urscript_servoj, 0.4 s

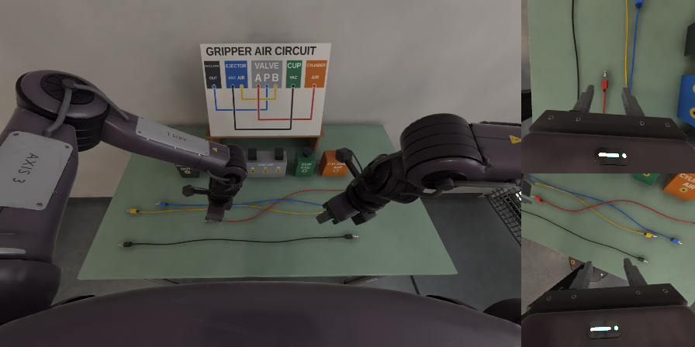R joints 121 64 -123 144 -66 -2 -40, 330 -178 234, 14 16 -98, 47 -88 -7, 57. L joints 93 15 -130 99 -71 -6 82, 404 163 64, 1 34 -94, 100 -3 0, 51. Torso joints 849. Base. Head 0 56. Camera 127 -1 709, 56 0 -83, 0 -100 0
servoj([2.1103, 1.1107, -2.1402, 2.5154, -1.1550, -0.0322, -0.7041]) # right
rq_move(122) # right
servoj([1.6252, 0.2534, -2.2693, 1.7269, -1.2307, -0.1003, 1.4364]) # left
rq_move(136) # left
set_torso([0.849])
set_base([0.000, 0.000, 0.0000])
set_head([0.0000, 0.9692])

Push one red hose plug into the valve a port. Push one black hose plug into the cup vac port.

servoj([1.8575, 1.0882, -2.0793, 2.5015, -1.2246, -0.3623, -0.1210]) # right
rq_move(136) # right
servoj([1.6245, 0.2527, -2.2703, 1.7280, -1.2308, -0.1035, 1.4389]) # left
rq_move(154) # left
set_base([0.000, 0.000, 0.0003])
